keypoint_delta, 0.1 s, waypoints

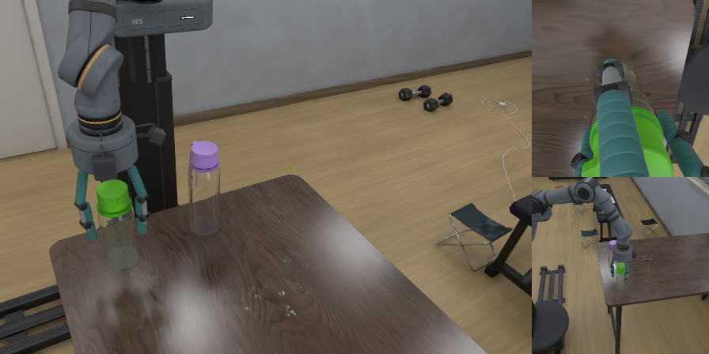R -229 546 596, 0 100 0, -97 0 23, 82. Camera 642, 5 58 81, 100 -8 0

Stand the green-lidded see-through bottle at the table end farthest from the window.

R500414500538499491463500508
